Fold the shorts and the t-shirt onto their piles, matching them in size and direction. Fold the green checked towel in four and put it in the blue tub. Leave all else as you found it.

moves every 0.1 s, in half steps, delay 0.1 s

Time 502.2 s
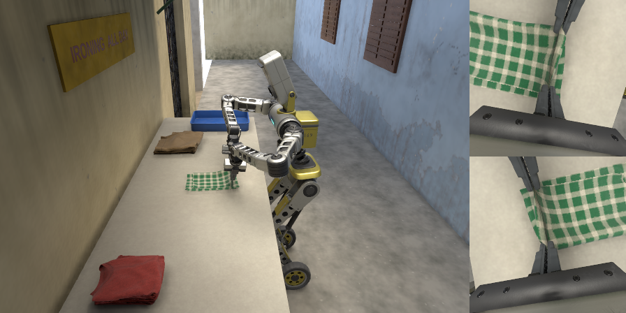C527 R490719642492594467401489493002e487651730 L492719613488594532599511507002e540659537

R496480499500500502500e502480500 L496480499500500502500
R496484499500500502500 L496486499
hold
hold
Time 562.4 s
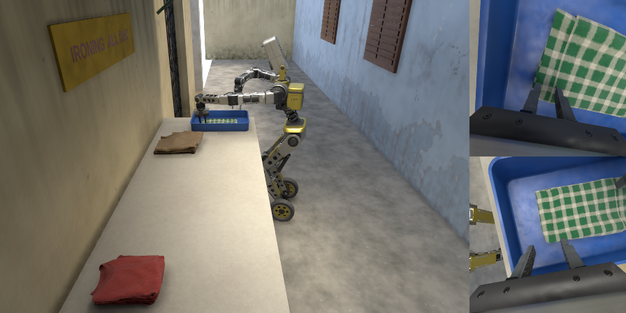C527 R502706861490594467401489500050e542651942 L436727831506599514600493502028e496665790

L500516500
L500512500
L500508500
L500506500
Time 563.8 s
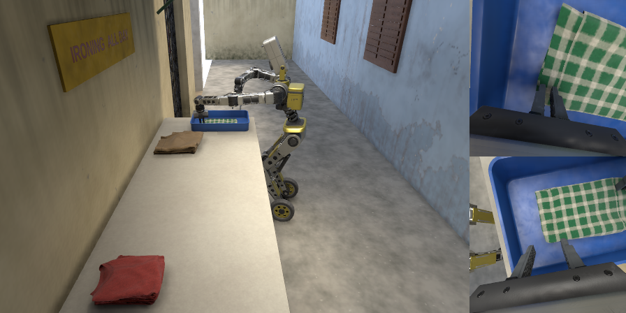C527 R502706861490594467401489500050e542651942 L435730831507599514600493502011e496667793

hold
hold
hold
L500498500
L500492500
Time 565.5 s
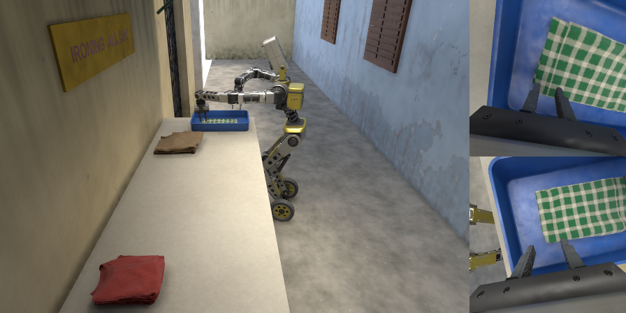C527 R502706861490594467401489500050e542651942 L437720831506599514600493502030e496661787

hold
L500504500
L500510500
L500514500500500502500
L498518500
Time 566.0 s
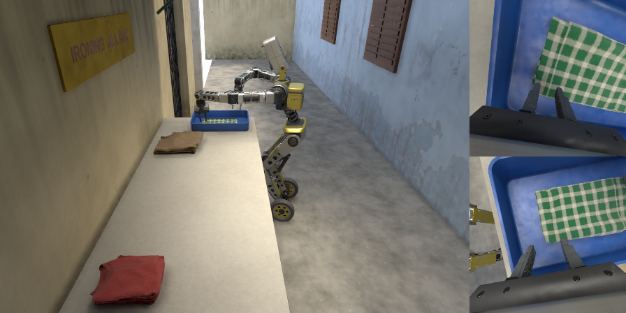C527 R502706861490594467401489500050e542651942 L437721831506599514600493502030e496662787

L498522499499500504500
L498524500
L500522498501500504500
L500522500
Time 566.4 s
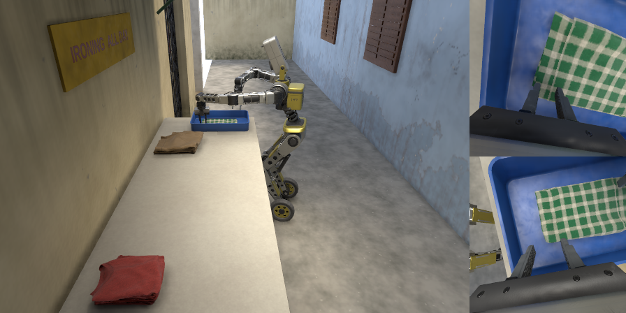C527 R502706861490594467401489500050e542651942 L437726831504599514600496502030e496664786

L500522498
L500520500
L500514500
L500510500
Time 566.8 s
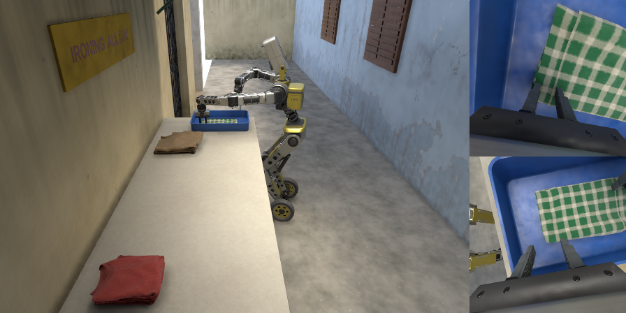C527 R502706861490594467401489500050e542651942 L437730831503599514600497502030e496666786

hold
hold
L498506500498500500495
L496506501498500500490
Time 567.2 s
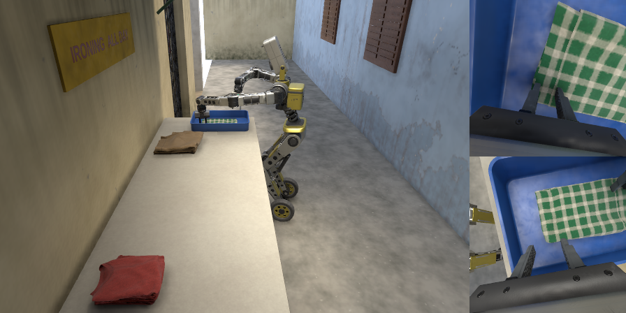C527 R502706861490594468401489500050e542651942 L437730831502599514600497502025e496667786

L496506499500500500500
L496506499500500500496
L494506499
L494506499500500500494
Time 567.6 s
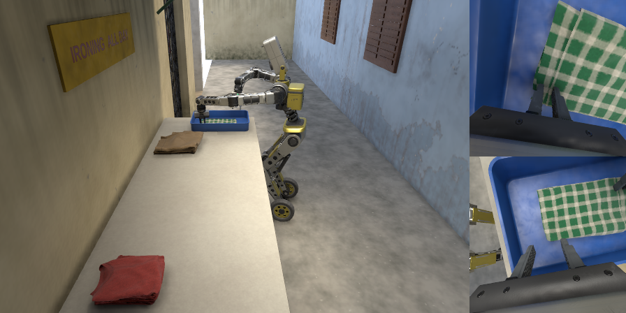C527 R502706861490594467401489500050e542651942 L435730831502599514600497502017e496667788

L496506499
L496506499
hold
hold
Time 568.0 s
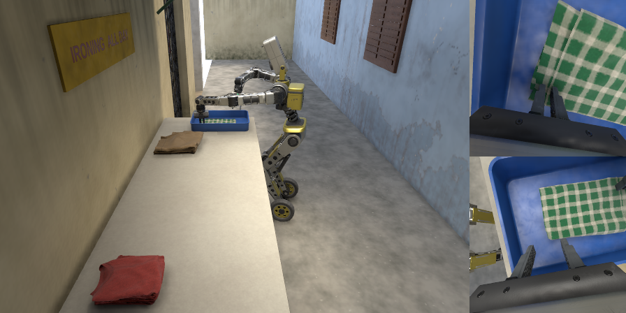C527 R502706861490594467401489500050e542651942 L435730831502599514600497502011e496667789

hold
L500494500
L500482500500500500509
L502466500
L506454499500500500518
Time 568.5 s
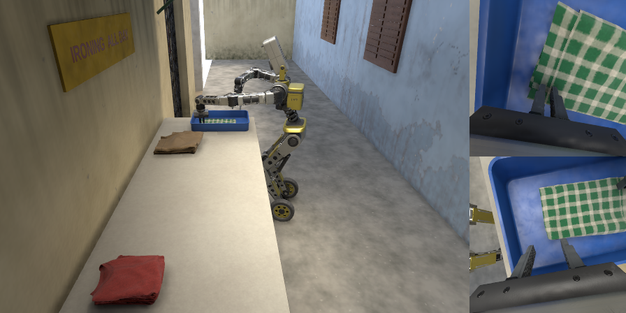C527 R502706861490594467401489500050e542651942 L435728831503599514600497502020e496665788

L516448496
L524446496500500500511
L530448495500502502500
L534450496501502504509
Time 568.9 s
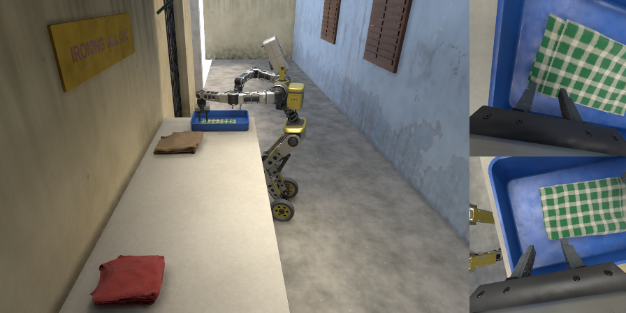C527 R502706861490594467401489500050e542651942 L439716830502599514600498502044e496659780

L540454496499504504500
L545458497499506504508
L547464497501504506500
L549468497501504506500
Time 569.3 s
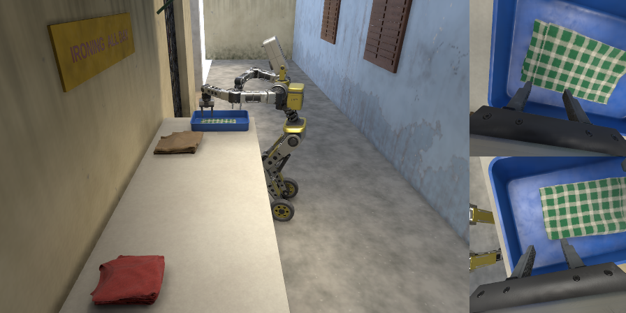C527 R502706861490594467401489500050e542651942 L448706830498599514600502499061e499654769

L549474497499504504500
L545478497499504504509e513480470
L534486498501504504500
L524492498
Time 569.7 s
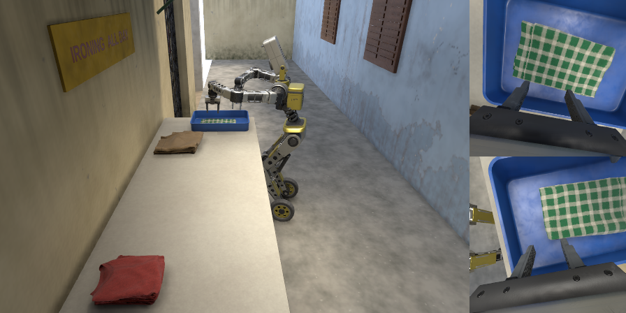C527 R502706861490594467401489500050e542651942 L458701829494599514600507496070e502650761

L512496499
hold
hold
hold
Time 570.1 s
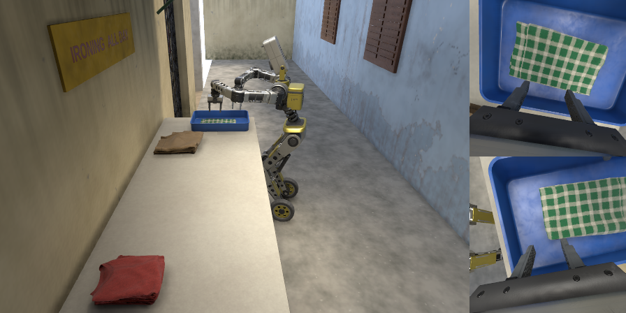C527 R502706861490594467401489500050e542651942 L460700829494599514600507495070e502650761

R501492504502502500504 L510492498500502502500
R502480510502504501512 L521482495500504502509
R506468515504504501500 L534472488500504502500
R507462521506506501512 L544466485499504504508
R511454528507508502500 L552460483499506506500
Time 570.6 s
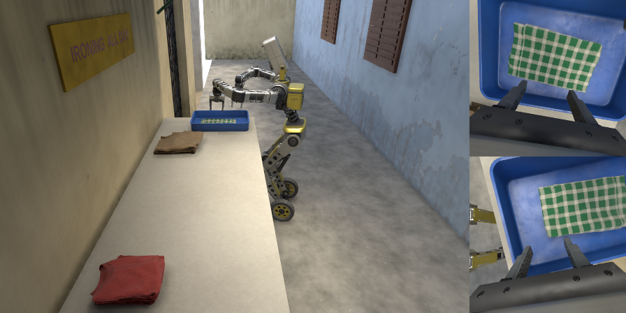C527 R503701863489595470401489503074e544647943 L466696827493599515599509493088e505648755

R515450536507510502512 L557456482501508506508
R515448544509510502500 L562458483501508504500
R518450547509510502508 L562460485499508504505
R521452553509512504500 L561462487499508506500
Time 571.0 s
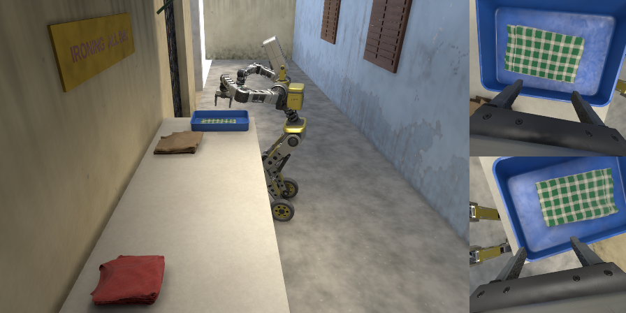C527 R505692870485596476401487508086e549642947 L477687824489598516598513488096e509646749

R524454558509512504507 L559464488501508506505
R527460561509510504500 L555470489501506504500
R528464563509510504500e553482532 L550474492501506504500
R525470562509510502500e550484527 L542478494501506504500
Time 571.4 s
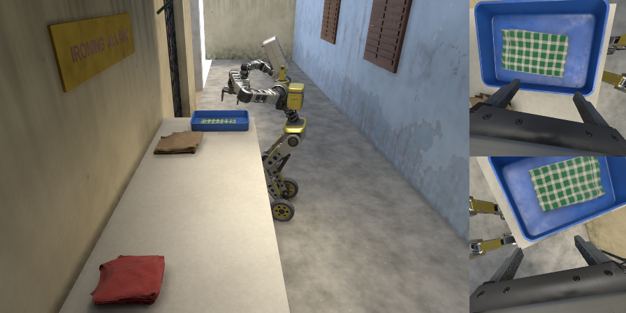C527 R511680885479597485403482517101e561636955 L492679821485597517597518482106e515643743

R523476554507508502508 L536482495500506502504
R519484543504506501500 L526490498500504502500
R513488530504504501500 L518494500
R506494515
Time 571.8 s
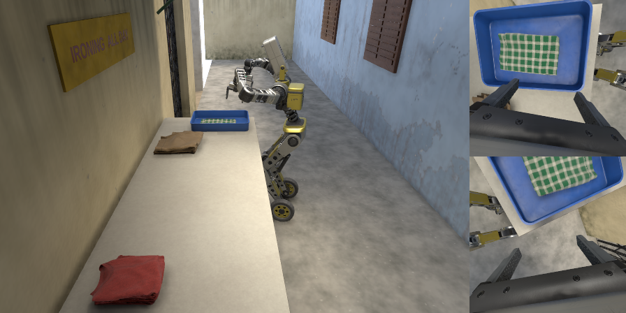C527 R516676896477597490404480521109e569635960 L499675820483597518595521479110e516642741

L502498500
L500500500500502500500
R500500500
hold
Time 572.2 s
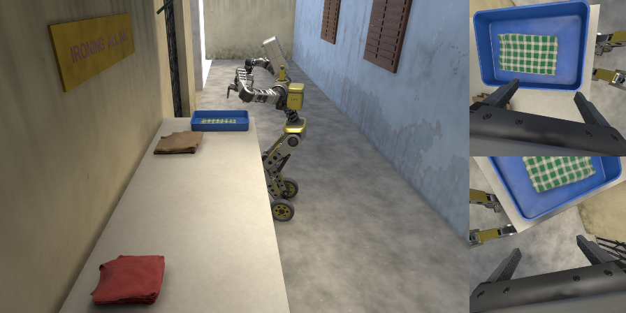C527 R516675897477597491405479522109e570636960 L499675820483597518595521478110e517642741

hold
hold
hold
hold
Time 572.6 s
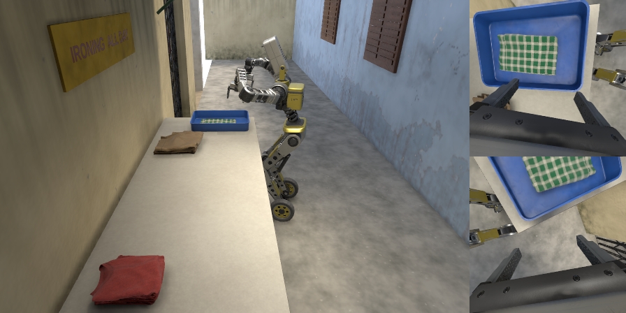C527 R517675897477597491405479522109e570635960 L499675820483597518595521478110e516642741

hold
hold
hold
hold
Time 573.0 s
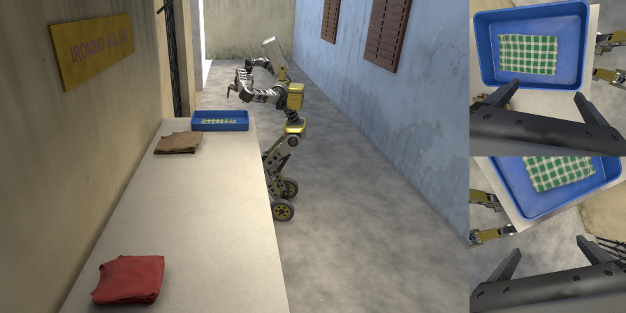C527 R517675897477597491405479522109e570635960 L499675820483597518595521478110e516642741

done
